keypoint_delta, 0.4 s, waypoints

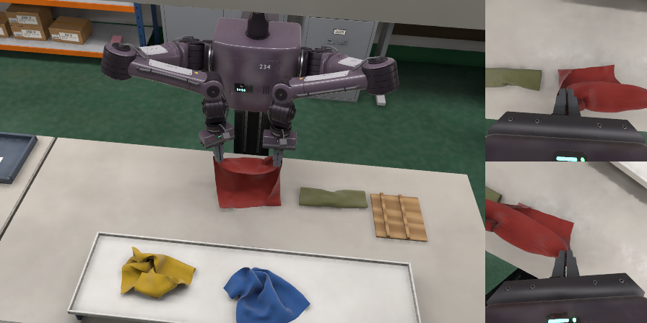R -46 1135 1109, 8 99 -13, -86 0 -50, 3. L 155 1136 1092, -1 99 -16, -100 0 8, 3. Base. Camera 2130, 2 72 69, 100 -3 0

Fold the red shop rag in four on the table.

R503459497498502508490502504 L500459496496502508504502508 B500500500
